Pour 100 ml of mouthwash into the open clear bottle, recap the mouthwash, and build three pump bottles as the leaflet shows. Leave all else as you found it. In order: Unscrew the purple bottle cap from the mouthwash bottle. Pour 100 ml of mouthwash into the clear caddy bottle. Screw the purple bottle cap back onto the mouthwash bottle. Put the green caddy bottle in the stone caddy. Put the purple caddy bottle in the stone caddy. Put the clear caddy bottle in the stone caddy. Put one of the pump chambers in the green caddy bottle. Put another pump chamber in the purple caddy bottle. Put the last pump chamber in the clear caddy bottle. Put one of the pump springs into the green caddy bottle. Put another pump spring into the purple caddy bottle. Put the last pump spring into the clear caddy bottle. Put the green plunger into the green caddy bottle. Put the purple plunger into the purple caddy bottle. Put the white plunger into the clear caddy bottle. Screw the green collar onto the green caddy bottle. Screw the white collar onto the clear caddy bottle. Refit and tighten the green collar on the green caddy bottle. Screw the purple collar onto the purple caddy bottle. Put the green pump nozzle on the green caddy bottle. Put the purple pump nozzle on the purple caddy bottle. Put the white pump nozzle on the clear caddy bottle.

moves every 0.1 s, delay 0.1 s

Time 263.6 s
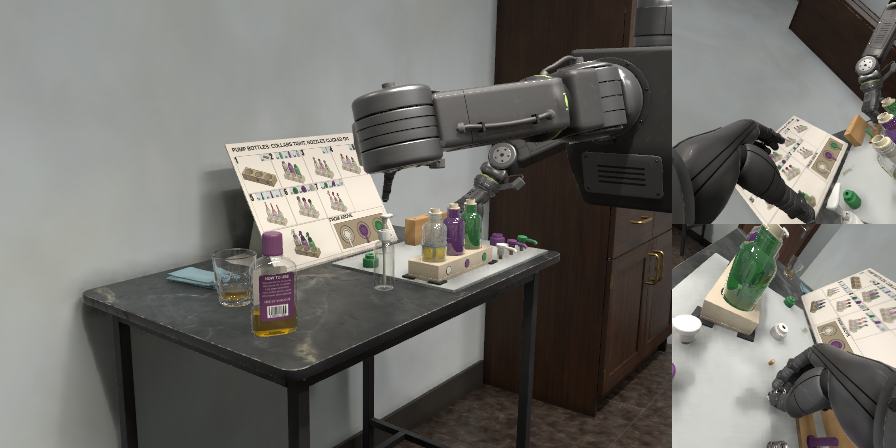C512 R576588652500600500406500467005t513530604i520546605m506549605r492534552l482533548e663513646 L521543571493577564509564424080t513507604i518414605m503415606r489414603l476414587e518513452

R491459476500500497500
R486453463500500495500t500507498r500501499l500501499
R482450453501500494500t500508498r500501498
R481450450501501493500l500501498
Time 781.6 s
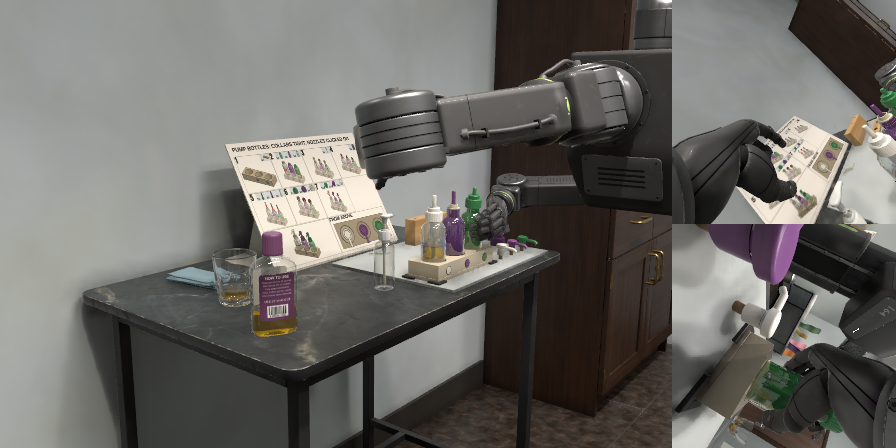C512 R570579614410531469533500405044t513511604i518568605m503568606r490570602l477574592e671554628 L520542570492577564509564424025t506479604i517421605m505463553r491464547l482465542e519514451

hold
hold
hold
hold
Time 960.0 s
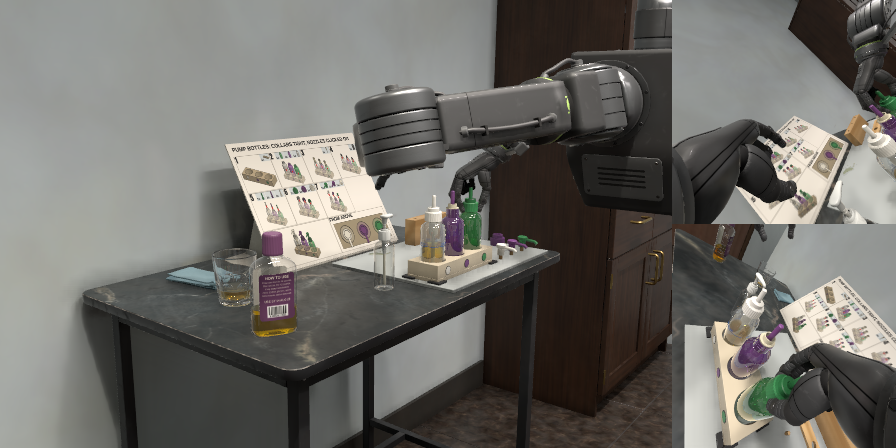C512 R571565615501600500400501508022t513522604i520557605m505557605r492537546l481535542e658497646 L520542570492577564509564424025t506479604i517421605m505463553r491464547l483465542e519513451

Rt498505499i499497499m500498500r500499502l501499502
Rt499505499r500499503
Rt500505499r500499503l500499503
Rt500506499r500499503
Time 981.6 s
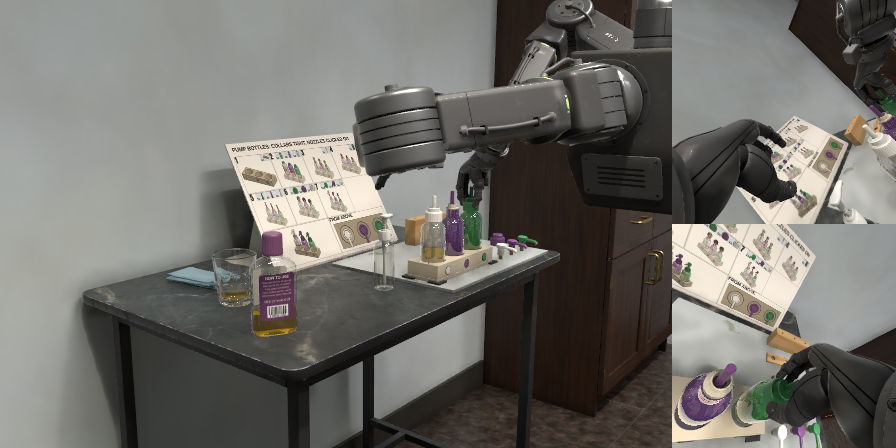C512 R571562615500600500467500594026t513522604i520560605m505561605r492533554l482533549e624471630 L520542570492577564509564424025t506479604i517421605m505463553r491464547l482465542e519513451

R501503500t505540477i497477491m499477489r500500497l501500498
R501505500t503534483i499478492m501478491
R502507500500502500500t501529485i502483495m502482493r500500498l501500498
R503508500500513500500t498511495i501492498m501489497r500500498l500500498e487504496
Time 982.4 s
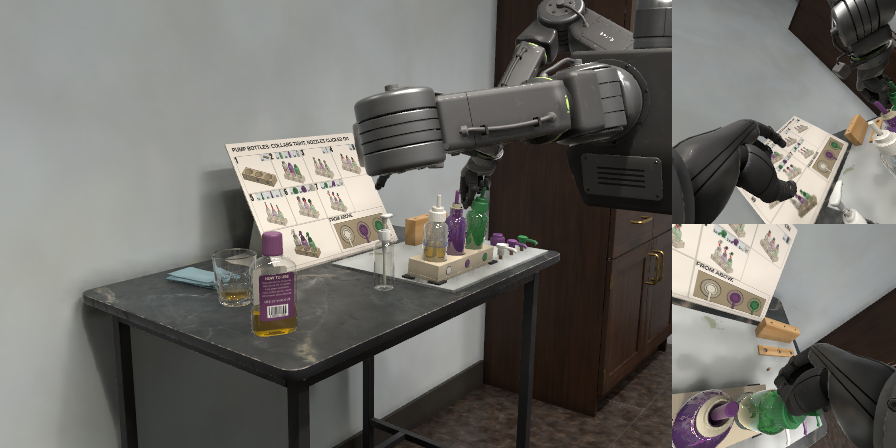C512 R571564616500600500504500600000t516542598i519550604m505549603r492534549l482533545e615469624 L520542570492577564509564424025t506479604i517421605m505463553r491464547l482465542e519513451

R502501499500562500500t497482506i501505501m500506502r499501500l500501499e468501474
R502500498501546500500t496483504i501505501m500505501r499500508l500500505
R503501498501526500500t495482504
R502501498500511500500t494483503r500500507
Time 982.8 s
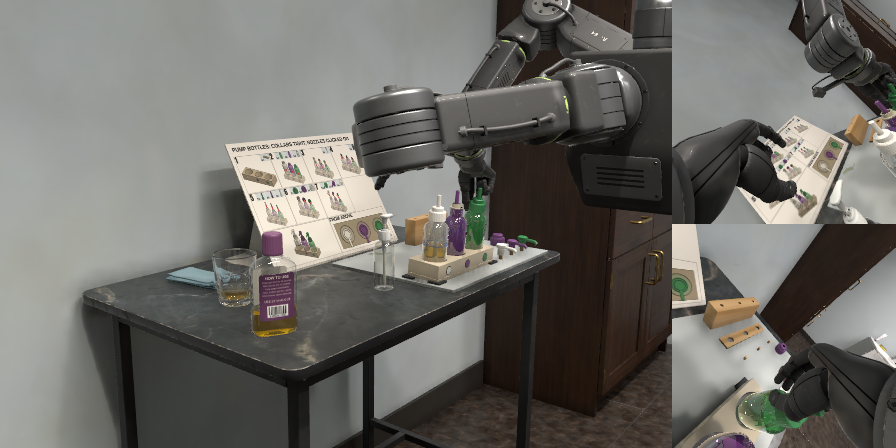C512 R571564616500600500556500583016t516527603i520555605m505556605r491534554l482533548e607469617 L520542570492577564509564424025t506479604i517421605m505463553r491464547l482465542e519513451

R502502498t493486502r500500504
Rr500500504l500500501
Rt499503499r500500504
Rt502507499
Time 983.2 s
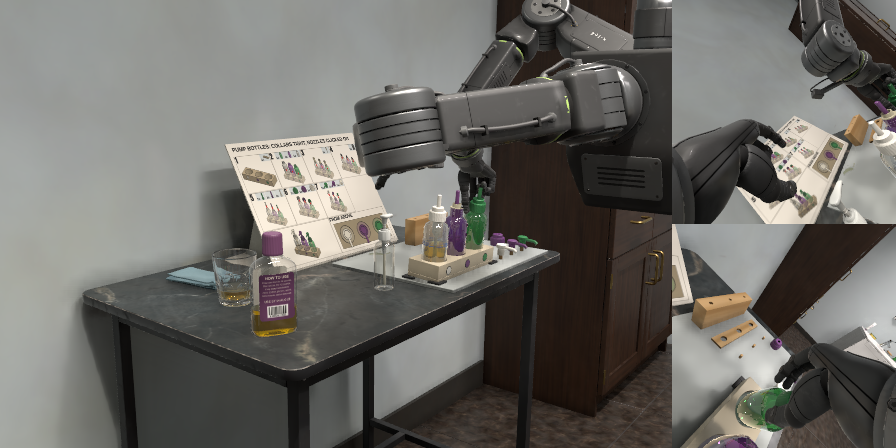C512 R571564615500600499559500581029t510515605i520556605m505556605r492535554l482533549e607469617 L520542570492577564509564424025t506479604i517421605m505463553r491464547l482465542e519513451

Rt503508499r500499504
Rt502507499
Rt501506499
Rt500505499r500499505
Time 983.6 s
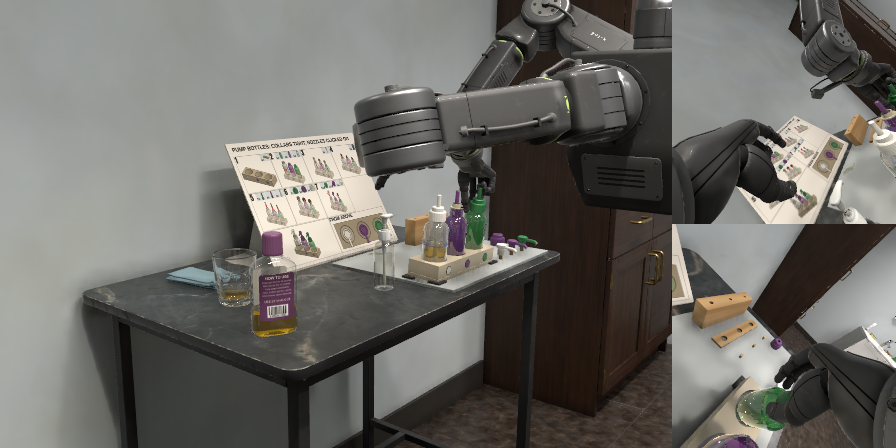C512 R571564615500600499559501581023t513520605i520556605m505556605r492535555l482533550e607469617 L520542570492577564509564424025t506479604i517421605m505463553r491464547l482465542e519513451

Rt500505499
Rt500505499r500498505
Rt500505499
Rt499505499
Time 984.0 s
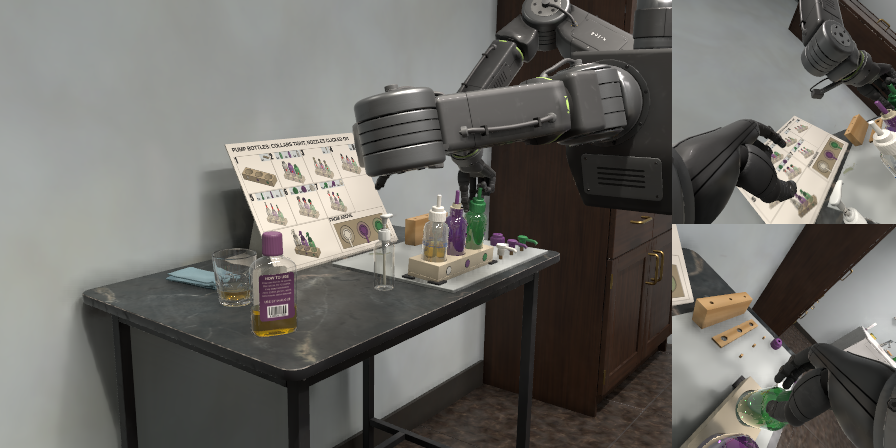C512 R571564615500600499559501581022t513521604i520556605m505556605r492535555l482533550e607469617 L520542570492577564509564424025t506479604i517421605m505463553r491464547l482465542e519513451

Rr500498505
Rt499505499
Rr500498506
Rt499506500
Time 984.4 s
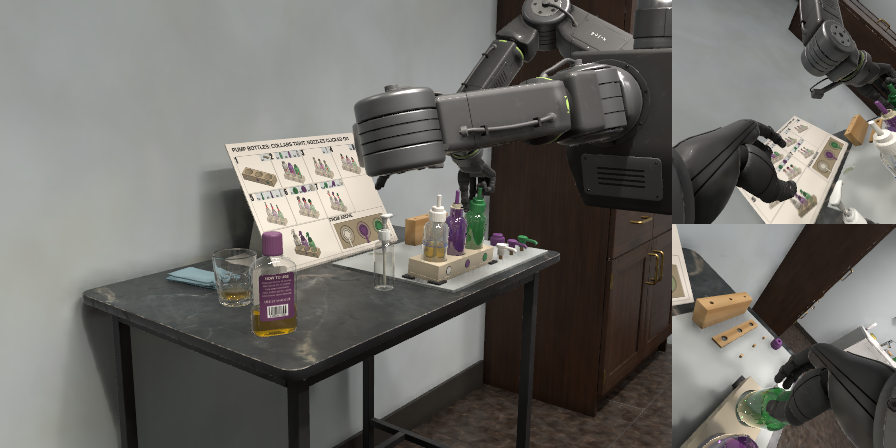C512 R571564615500600499559501581022t513522604i520556605m505556605r492534555l482533550e607469617 L520542570492577564509564424025t506479604i517421605m505463553r491464547l482465542e519513451

hold
Rt498506499r500498506
hold
hold
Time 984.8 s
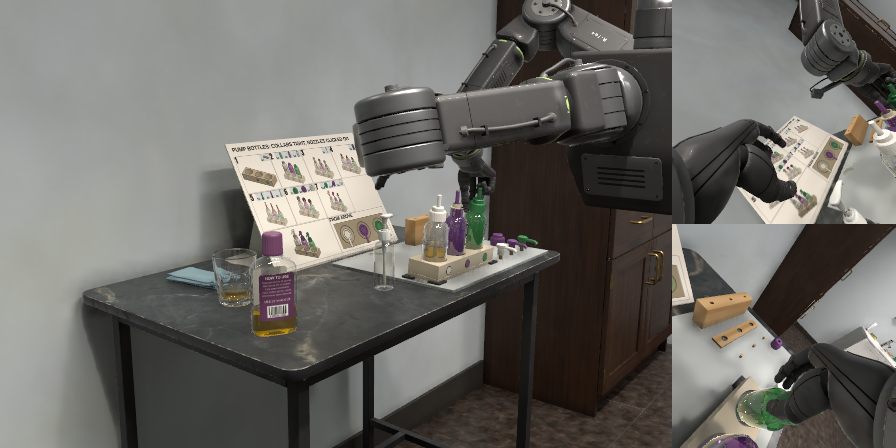C512 R571564615500600499559501581020t513523605i520556605m505556605r492533558l482533550e607469617 L520542570492577564509564424025t506479604i517421605m505463553r491464547l482465542e519513451

Rr500498504
Rr500499502
Rl501499501
Rr499499500
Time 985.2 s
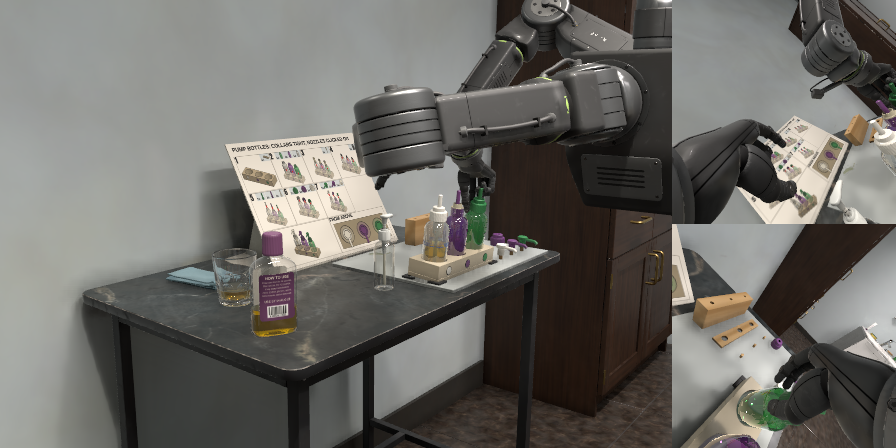C512 R571564615500600499559501581020t512523605i520556605m505556605r492532561l482533550e607469617 L520542570492577564509564424025t506479604i517421605m505463553r491464547l482465542e519513451

Rr499500499
hold
Rt499504499r500500498
Rr500500498
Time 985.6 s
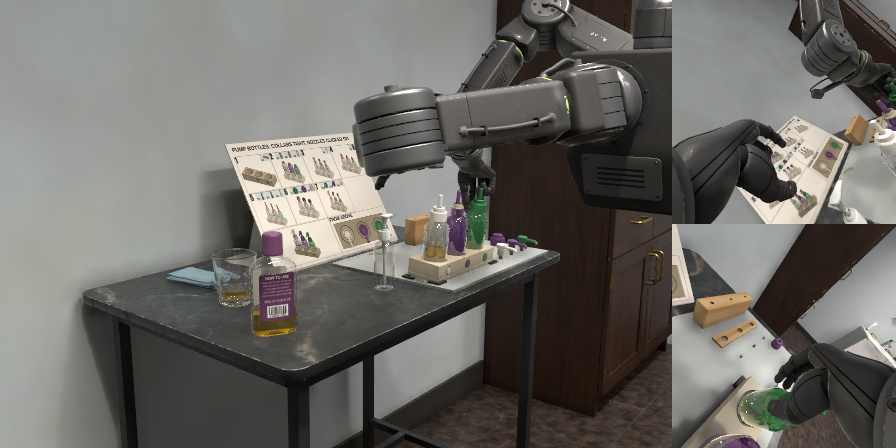C512 R571564615500600499559501581021t512523605i520556605m505556605r491531560l482533550e607469617 L520542570492577564509564424025t506479604i517421605m505463553r491464547l482465542e519513451

Rr500501497
hold
Rt499504499r500501498
Rr500501498
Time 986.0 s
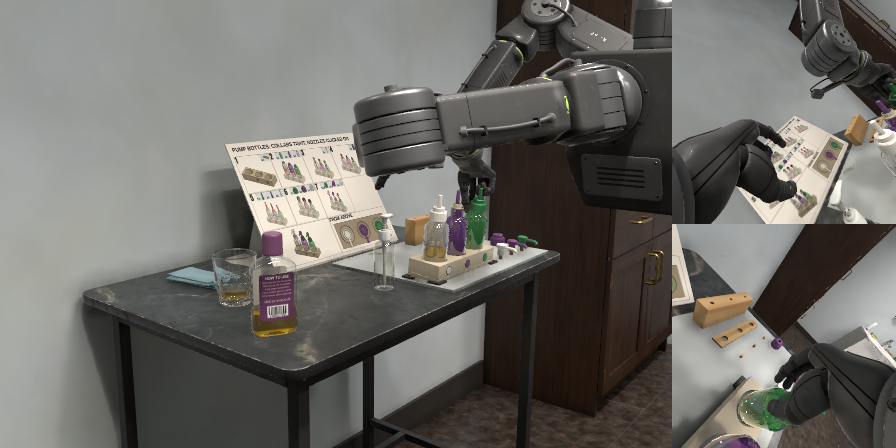C512 R571564615500600499559501581021t513523604i520556605m505556605r492532557l483533550e607469617 L520542570492577564509564424025t506479604i517421605m505463553r491464547l482465542e519513451

Rt499504499r500501498
Rr500502498
Rr500502498l500499501
hold
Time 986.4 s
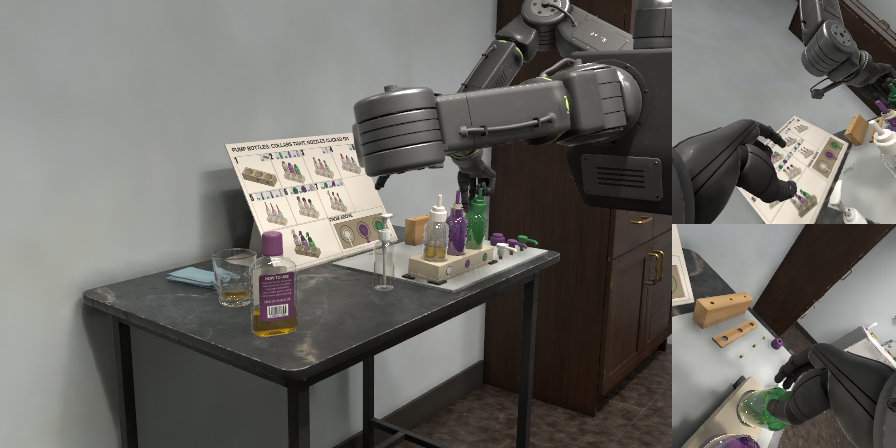C512 R571564615500600499559501581021t513523604i520556605m505556605r492534555l483533550e607469617 L520542570492577564509564424025t506479604i517421605m505463553r491464547l482465542e519513451

hold
hold
hold
hold
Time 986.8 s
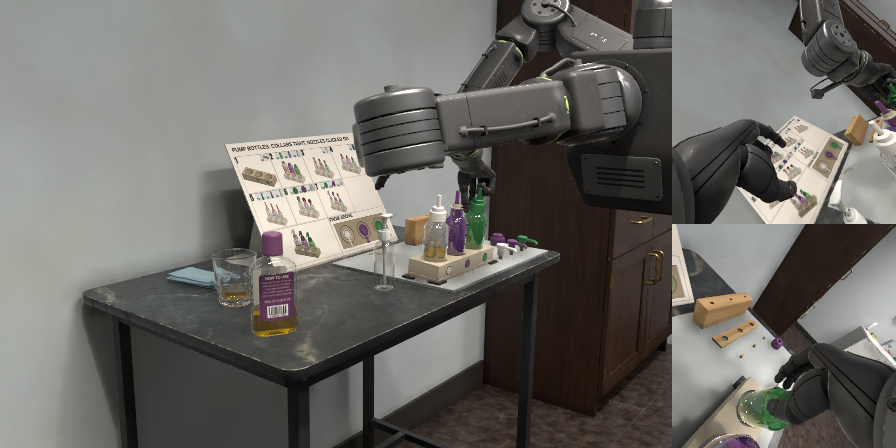C512 R571564615500600499559501581021t514523604i520556605m505556605r492535554l482532551e607469617 L520542570492577564509564424025t506479604i517421605m505463553r491464547l482465542e519513451

Rt497503499
hold
Rr499499501
hold
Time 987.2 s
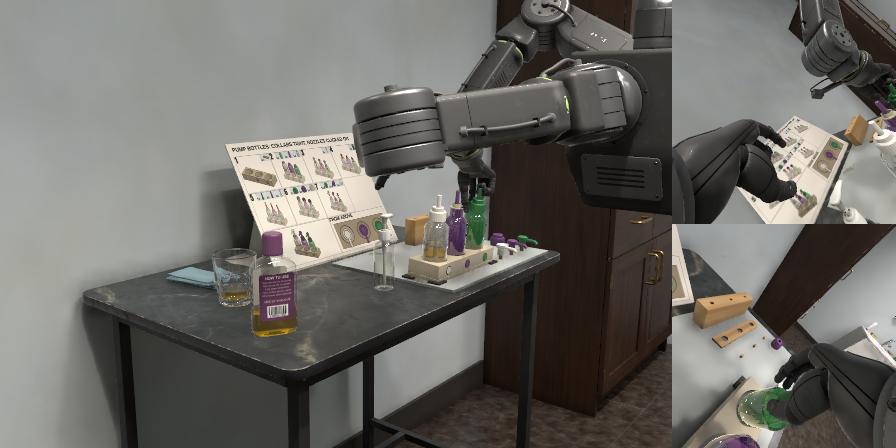C512 R571565615500600499559501581021t513523604i520556605m505556605r492535554l482532551e607469617 L520542570492577564509564424025t506479604i517421605m505463553r491464547l482465542e519513451

Rl501500500
Rr500499501
hold
R502501500501500500500t497504500r500499502
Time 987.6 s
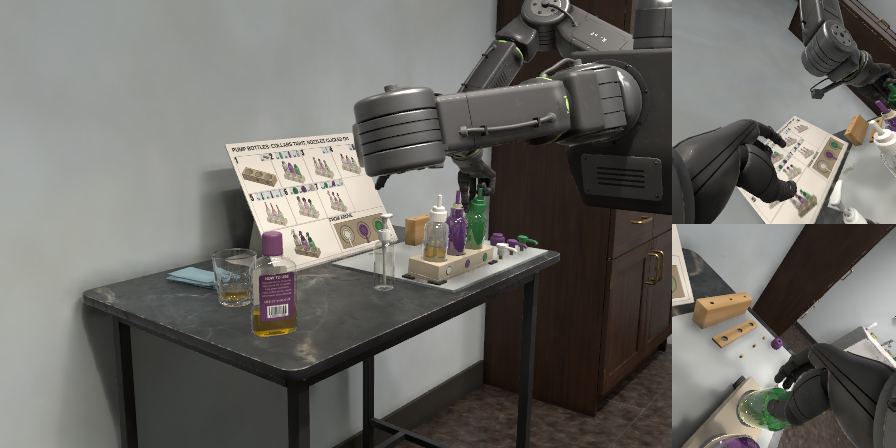C512 R571564615500600499559501581021t513522604i520556605m505556605r491535554l482533551e607469617 L520542570492577564509564424025t506479604i517421605m505463553r491464547l482465542e519513451

R501501501r500498502l500500499
R500501502
R499501503
R499501503r501499501
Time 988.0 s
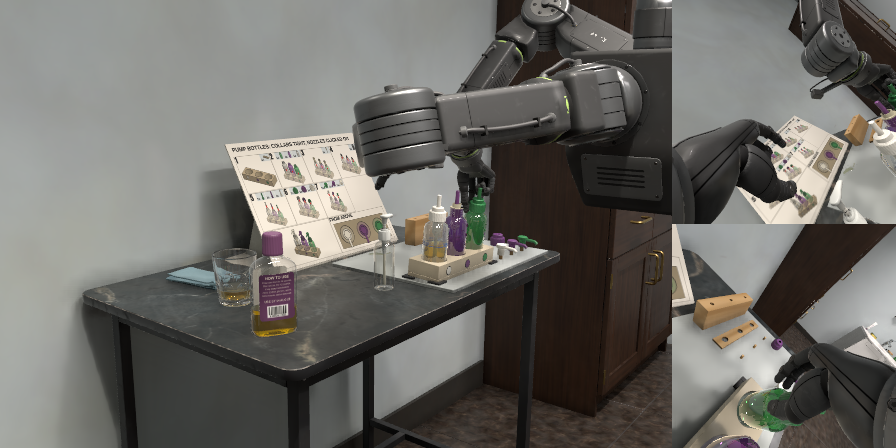C512 R570564616500600499559501581021t512522605i520556605m505556605r491533556l482533550e607470617 L520542570492577564509564424025t506479604i517421605m505463553r491464547l482465542e519513451

R499500503
R499500503
R498500503
R498500504t499504498
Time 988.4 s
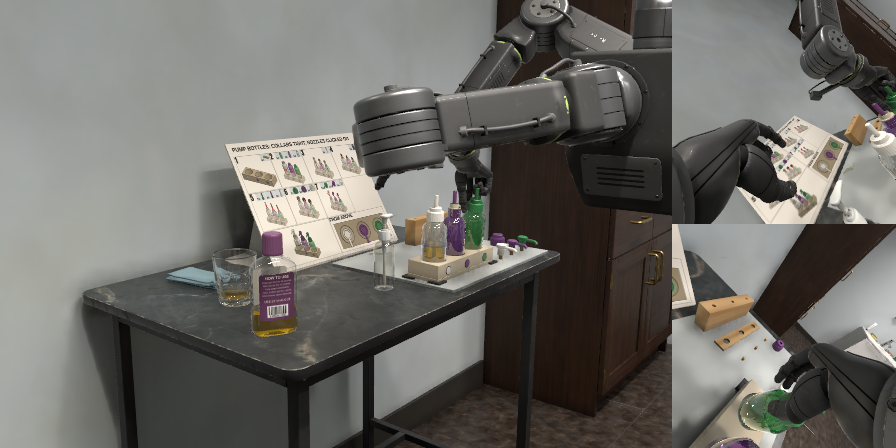C512 R569565617500600500559500581021t511522605i520556605m505556605r492533556l482533550e607470618 L520542570492577564509564424025t506479604i517421605m505463553r491464547l482465542e519513451

R498499503r499500500
R499499503
R500499502t500502499
R500499502
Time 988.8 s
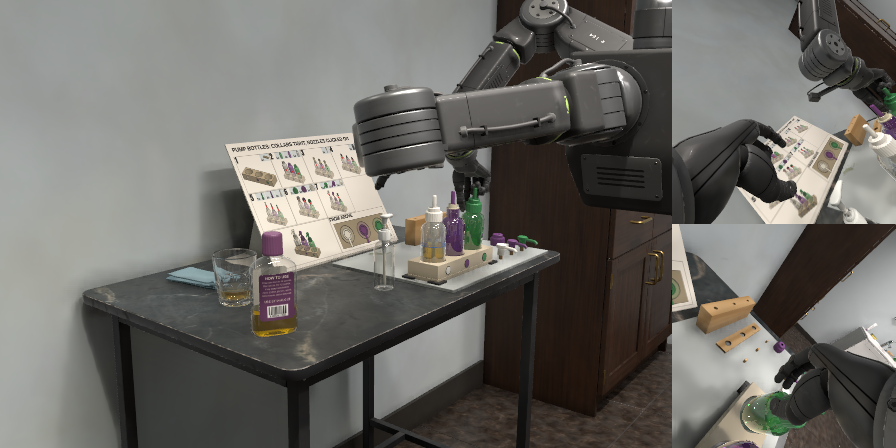C512 R568564618500600500559500581018t511526603i520556605m505556605r491533556l482533550e606471618 L520542570492577564509564424025t506479604i517421605m505463553r491464547l482465542e519513451

Rt501498501r500501499
Rt501497501
Rt501497501
R501500500
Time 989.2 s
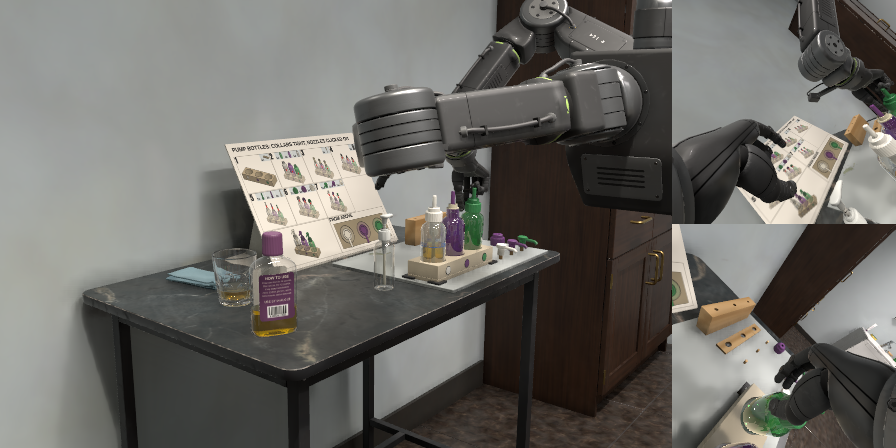C512 R568564618500600500559500581020t512524604i520556605m505556605r492534555l482533550e606471618 L520542570492577564509564424025t506479604i517421605m505463553r491464547l482465542e519513451

hold
hold
hold
hold
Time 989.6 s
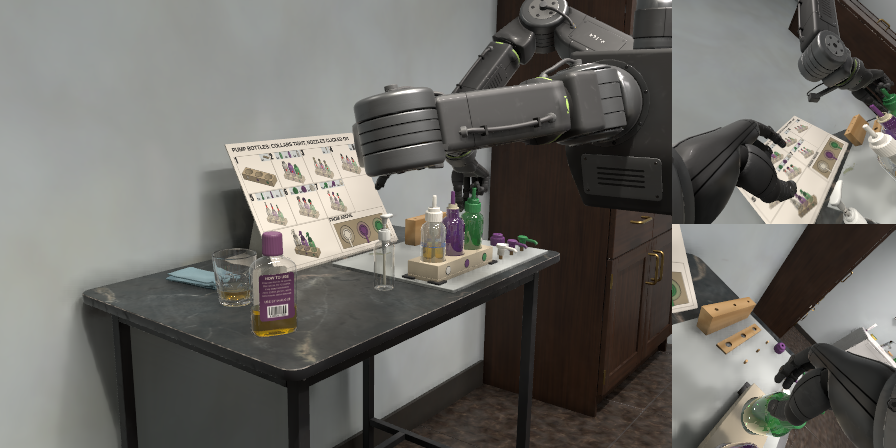C512 R568564618500600500559500581021t512523604i520556605m505556605r492534555l482533550e606471618 L520542570492577564509564424025t506479604i517421605m505463553r491464547l482465542e519513451

hold
hold
hold
hold
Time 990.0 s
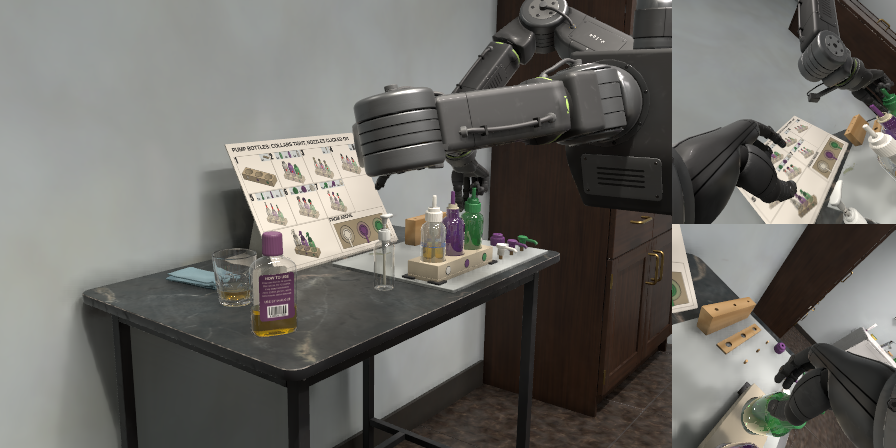C512 R568565618500600500559500581021t512523604i520556605m505556605r492534555l482533550e606471618 L520542570492577564509564424025t506479604i517421605m505463553r491464547l482465542e519513451

hold
hold
hold
hold
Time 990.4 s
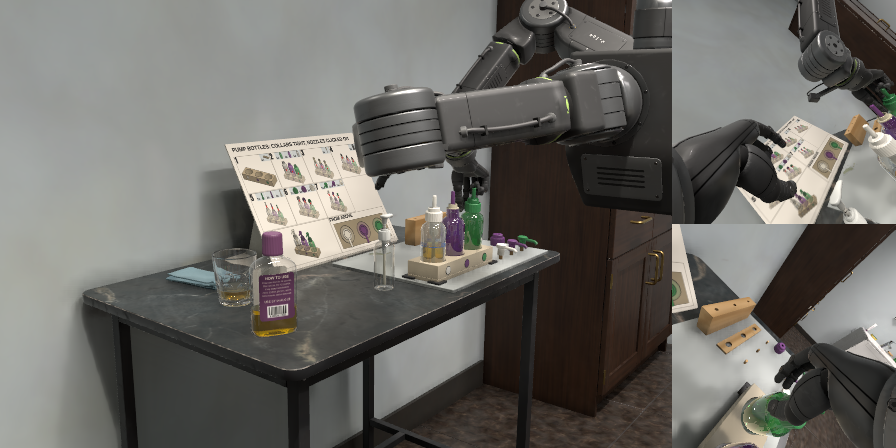C512 R568565618500600500559500581021t512523604i520556605m505556605r492534555l482533550e606471618 L520542570492577564509564424025t506479604i517421605m505463553r491464547l482465542e519513451

hold
hold
hold
hold
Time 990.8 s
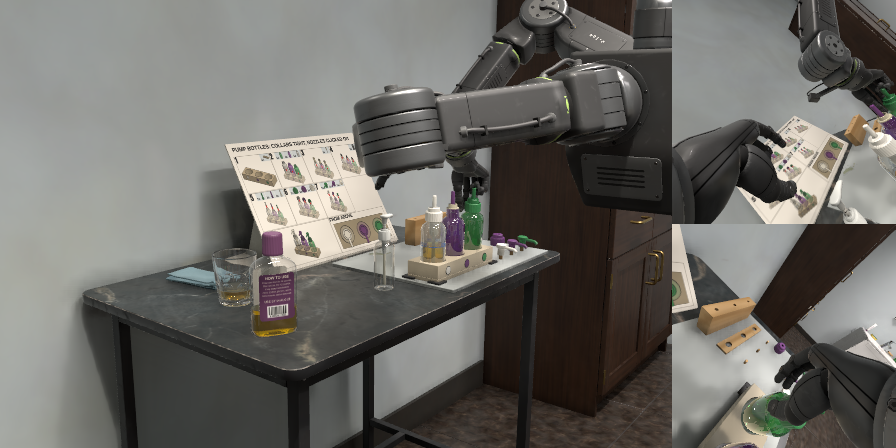C512 R568565618500600500559500581021t512523604i520556605m505556605r492534555l482533550e606471618 L520542570492577564509564424025t506479604i517421605m505463553r491464547l482465542e519513451

hold
hold
hold
hold
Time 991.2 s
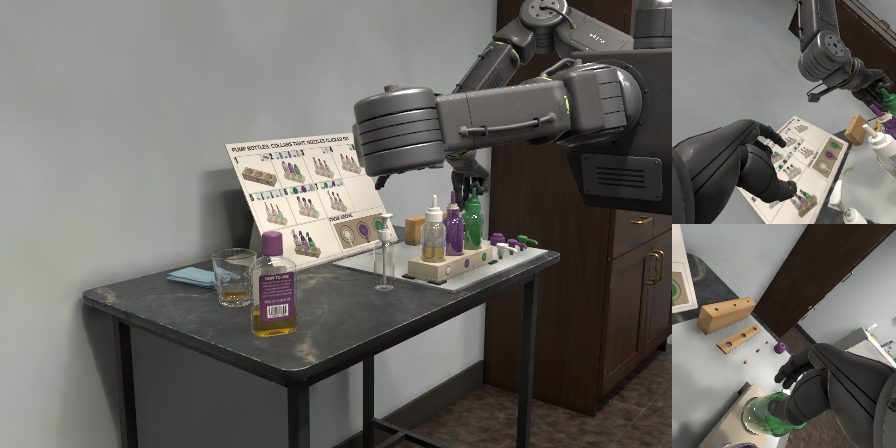C512 R568565618500600500559500581021t512523604i520556605m505556605r492534555l482533550e606471618 L520542570492577564509564424025t506479604i517421605m505463553r491464547l482465542e519513451

hold
hold
hold
hold
